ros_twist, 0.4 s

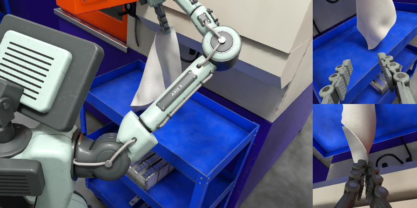R 515 -354 1101, 23 -40 -89, 96 26 14, 2. L 524 -78 882, 11 -90 -42, -99 -12 0, 50. Camera -370 -254 1450, 80 -9 -60, -4 -99 10

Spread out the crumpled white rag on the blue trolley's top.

right_twist: {linear: {x: -0.006, y: 0.002, z: 0.002}, angular: {x: 0.09, y: -0.01, z: -0.14}}
right_gripper: {position: 0.005}
left_twist: {linear: {x: -0.025, y: -0.002, z: 0.007}, angular: {x: -0.04, y: -0.02, z: 0.06}}
left_gripper: {position: 0.060}
